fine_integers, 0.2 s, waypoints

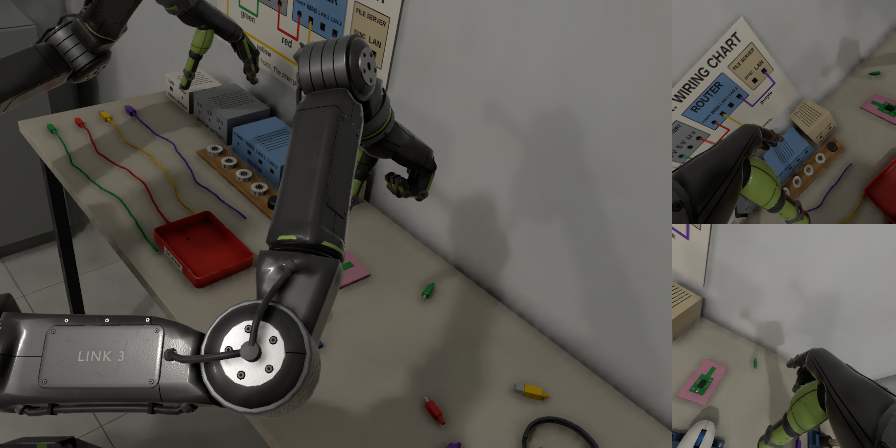R 562 -183 242, 0 0 -100, 100 0 0, 72, tips 15 -12 123, 16 105 124, 6 44 75, -10 40 67, -22 38 63. L 483 216 239, 0 0 -100, -100 0 0, 96, tips 15 12 123, 21 -106 124, 4 -106 125, -13 -107 122, -28 -104 102. Base. Camera 153 -697 685, 44 67 -60, 87 -47 12
56167,-18260,24222,-22208,-22207,30,7178,1511,-1222,12301,1563,10533,12388,606,4379,7491,-1013,3995,6734,-2170,3804,6285,48299,21607,23943,22205,-22202,-16,9600,1503,1197,12309,2111,-10565,12424,398,-10618,12530,-1256,-10691,12154,-2816,-10436,10223,0,0,0

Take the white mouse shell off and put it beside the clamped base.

56184,-18262,24218,-22204,-22206,32,7183,1493,-1192,12310,1575,10565,12422,633,4358,7466,-1040,4041,6656,-2120,3870,6018,48301,21604,23936,22201,-22200,-20,9600,1502,1196,12309,2112,-10565,12424,398,-10618,12530,-1256,-10691,12154,-2816,-10435,10223,1,6,1
